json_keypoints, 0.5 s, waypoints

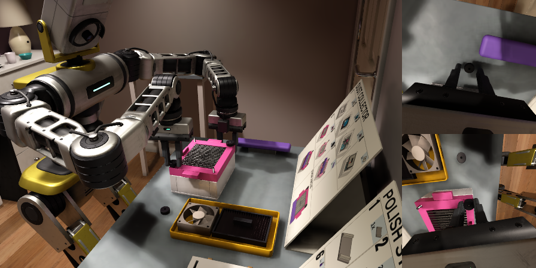R 325 -25 898, 0 0 -100, -99 -17 0, 22. L 403 209 829, 0 0 -100, 100 -2 0, 37. Base. Camera 710 -734 1351, -35 83 -43, 93 36 -6
{"right": {"points": [325.7, -25.5, 1018.0, 345.7, -21.5, 897.9, 304.5, -28.6, 898.1]}, "left": {"points": [403.5, 209.2, 949.4, 431.5, 208.7, 829.3, 374.8, 209.9, 829.5]}, "base": [0.0, 0.0, 0.000]}

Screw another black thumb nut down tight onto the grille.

{"right": {"points": [325.1, -25.8, 1018.0, 340.4, -36.1, 897.9, 309.6, -14.1, 898.1]}, "base": [-0.1, 0.0, 0.000]}
